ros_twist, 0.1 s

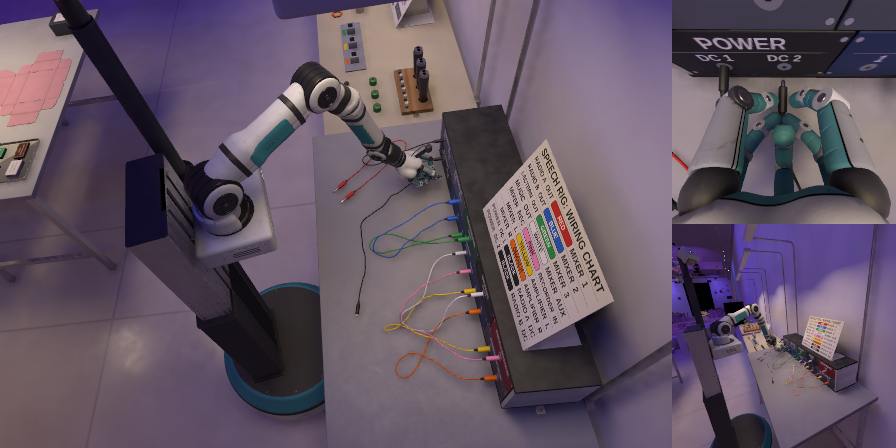R 700 181 897, 64 -12 -76, -71 -47 -53, 19, tips 0 -24 147, 23 -8 147, 1 6 141, 12 -17 93, -11 -2 145. Base. Camera 301 -763 2225, 3 54 -84, 96 -24 -13

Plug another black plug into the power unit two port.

twist: {linear: {x: 0.039, y: -0.020, z: 0.000}, angular: {x: 0.01, y: 0.09, z: 0.05}}
gripper: {position: 0.019}
thumb: {thumb_x: 0.000, thumb_y: 0.000, thumb_z: 0.000}
index: {index_x: 0.000, index_y: 0.000, index_z: 0.000}
middle: {middle_x: 0.000, middle_y: 0.000, middle_z: 0.000}
ring: {ring_x: 0.000, ring_y: 0.000, ring_z: 0.000}
little: {little_x: 0.000, little_y: 0.000, little_z: 0.000}
cmd_vel: {linear: {x: 0.000, y: 0.000}, angular: {z: 0.00}}
